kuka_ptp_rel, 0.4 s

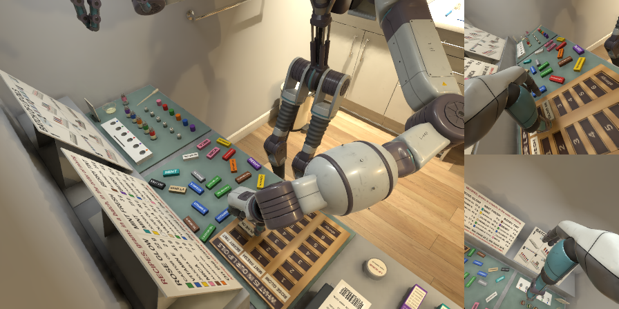R joints 90 32 -43 107 53 -113 50, 696 -121 547, 0 0 -100, 100 0 0, 119, tips 21 -13 152, 30 130 154, 6 130 155. L joints 62 48 -56 79 100 -74 -74, 691 281 70, 1 0 -100, 3 100 0, 43, tips 21 -14 153, 21 -101 155, 9 -54 92. Torso joints 545. Camera 1001 578 782, -47 -52 -71, -71 70 -4

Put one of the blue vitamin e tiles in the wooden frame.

R: PTP_REL {A1 0.11, A2 -0.02, A3 0.03, A4 0.00, A5 0.01, A6 -0.05, A7 0.00}
L: PTP_REL {A1 1.82, A2 -3.05, A3 -2.52, A4 4.09, A5 -3.28, A6 3.04, A7 9.01}
L: GRIP(44.9)
L: SET_index({index_x 0.8, index_y -1.2, index_z 0.0})
